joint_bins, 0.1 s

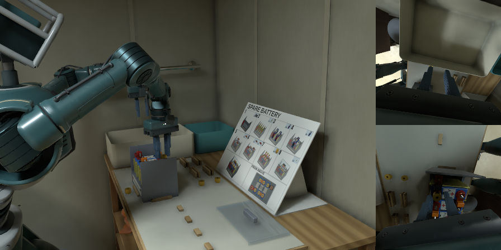R joints 120 -9 -123 76 -47 67 138, 442 84 927, -2 0 -100, -95 -31 1, 28. L joints 121 67 -112 85 102 -98 -74, 461 442 1000, 0 -1 -100, 100 0 0, 28. Torso joints 324. Base. Camera 158 -999 1289, 32 92 -23, 94 -34 -5

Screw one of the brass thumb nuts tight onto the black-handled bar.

124 131 135 128 120 132 89 65 128 128 128 128 128 128 128 64 128 128 128 128
